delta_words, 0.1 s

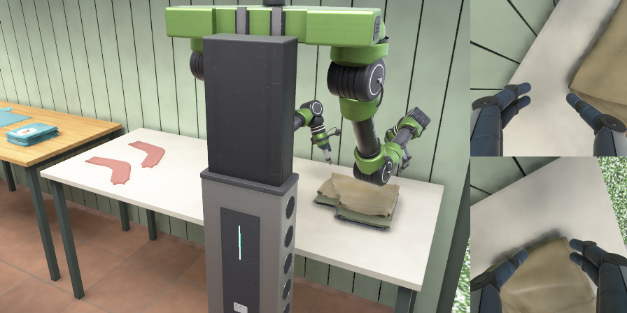R 637 713 1570, 7 99 14, 67 5 -74, 64, tips 0 -41 145, 12 40 147, -12 40 147. L 397 722 1689, 39 84 38, 3 40 -92, 54, tips 0 36 146, 12 -35 147, -12 -35 147. Base. Camera 856, -1 39 92, 100 2 0

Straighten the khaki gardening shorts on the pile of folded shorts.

R right 5 down 1 near 4 cw 3 tipleft 1 close 3t500500501i500499500m500499500 L left 6 down 3 tipaway 6 cw 10 tipleft 3 open 1t500500500i500500500m500500500 B500500500
